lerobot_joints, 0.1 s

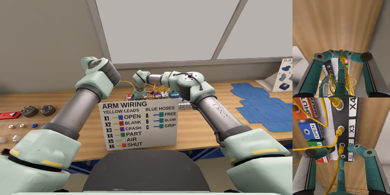R joints 86 -2 -109 56 -108 75 67, 610 57 81, 14 10 -99, -88 48 -7, 39, tips 0 -27 146, 24 14 147, -24 14 147. L joints 94 -15 112 60 63 85 -40, 664 288 143, 17 -11 -98, 85 52 9, 7, tips 0 13 143, 9 -5 143, -10 -5 143. Torso joints 456. Base. Head 0 46. Camera 109 1 643, 69 0 -72, 0 -100 0
{"right_j1.pos": 86.2, "right_j2.pos": -2.0, "right_j3.pos": -108.7, "right_j4.pos": 55.9, "right_j5.pos": -107.7, "right_j6.pos": 74.5, "right_j7.pos": 66.5, "right_grip.pos": 27, "right_thumb_x.pos": 0.0, "right_thumb_y.pos": -26.9, "right_thumb_z.pos": 146.0, "right_index_x.pos": 23.6, "right_index_y.pos": 13.9, "right_index_z.pos": 146.6, "right_middle_x.pos": -24.1, "right_middle_y.pos": 14.0, "right_middle_z.pos": 146.6, "left_j1.pos": 94.5, "left_j2.pos": -14.6, "left_j3.pos": 112.3, "left_j4.pos": 60.5, "left_j5.pos": 63.2, "left_j6.pos": 84.6, "left_j7.pos": -39.9, "left_grip.pos": 5, "left_thumb_x.pos": 0.0, "left_thumb_y.pos": 13.1, "left_thumb_z.pos": 143.2, "left_index_x.pos": 8.8, "left_index_y.pos": -4.5, "left_index_z.pos": 142.8, "left_middle_x.pos": -10.4, "left_middle_y.pos": -5.4, "left_middle_z.pos": 142.5, "t1.pos": 456.4, "forward.pos": 0.0, "left.pos": 0.0, "turn_left.pos": 0.0, "pan.pos": 0.1, "tilt.pos": 45.8}

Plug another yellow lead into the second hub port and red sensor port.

{"right_j1.pos": 91.6, "right_j2.pos": -0.9, "right_j3.pos": -107.6, "right_j4.pos": 59.3, "right_j5.pos": -106.0, "right_j6.pos": 78.6, "right_j7.pos": 66.0, "right_grip.pos": 27, "right_thumb_x.pos": 0.0, "right_thumb_y.pos": -26.9, "right_thumb_z.pos": 147.1, "right_index_x.pos": 24.1, "right_index_y.pos": 13.5, "right_index_z.pos": 146.5, "right_middle_x.pos": -23.7, "right_middle_y.pos": 13.9, "right_middle_z.pos": 146.5, "left_j1.pos": 94.5, "left_j2.pos": -14.6, "left_j3.pos": 112.3, "left_j4.pos": 60.6, "left_j5.pos": 63.2, "left_j6.pos": 84.6, "left_j7.pos": -39.9, "left_grip.pos": 12, "left_thumb_x.pos": -2.0, "left_thumb_y.pos": -13.0, "left_thumb_z.pos": 125.2, "left_index_x.pos": -10.2, "left_index_y.pos": 9.5, "left_index_z.pos": 126.8, "left_middle_x.pos": 16.7, "left_middle_y.pos": 16.6, "left_middle_z.pos": 116.5, "t1.pos": 456.4, "forward.pos": 0.0, "left.pos": 0.1, "turn_left.pos": 0.0, "pan.pos": 0.1, "tilt.pos": 45.9}
